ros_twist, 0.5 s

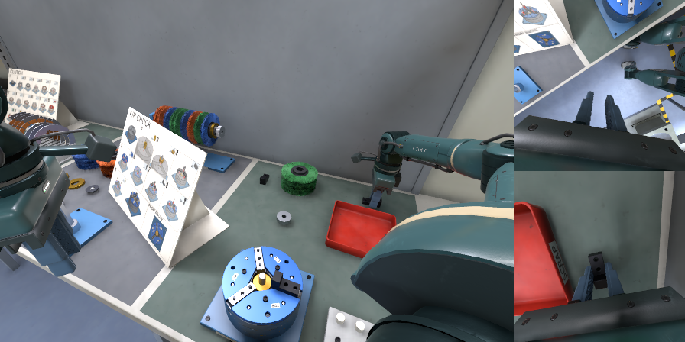R 325 -693 17, 0 1 -100, 53 -85 -1, 22. L 399 30 259, 0 0 -100, -96 27 0, 22. Base. Head -37 34. Camera 100 -54 522, 66 -50 -57, -60 -80 0

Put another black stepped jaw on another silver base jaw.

right_twist: {linear: {x: 0.002, y: 0.135, z: 0.110}, angular: {x: -0.01, y: -0.01, z: -0.33}}
right_gripper: {position: 0.000}
left_twist: {linear: {x: 0.000, y: 0.000, z: 0.000}, angular: {x: 0.00, y: 0.00, z: 0.00}}
left_gripper: {position: 0.022}
cmd_vel: {linear: {x: 0.000, y: 0.000}, angular: {z: 0.000}}
head: {pan: 0.00, tilt: 0.00}
